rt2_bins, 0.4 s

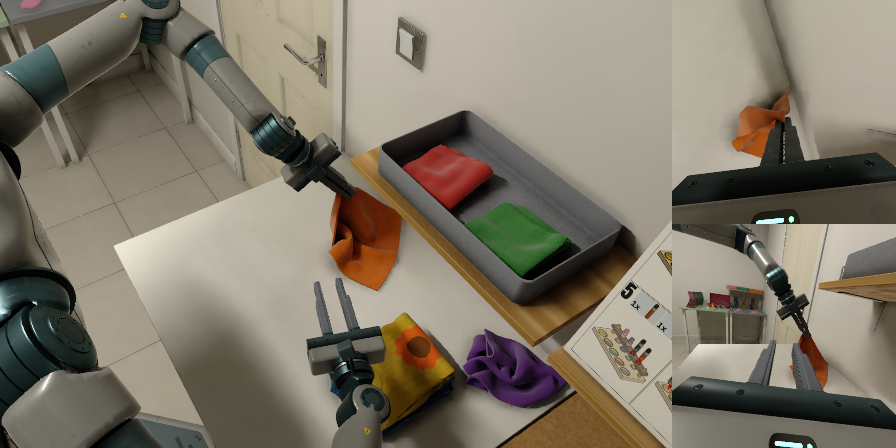R 532 -143 224, 35 94 -4, 94 -35 -1, 30. L 741 102 173, 60 -17 -78, 76 -18 62, 4. Base. Camera 176 -717 1115, 37 58 -73, 84 -54 0

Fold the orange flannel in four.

0 128 128 128 128 128 128 195 112 141 164 128 151 172 252 128 128 128
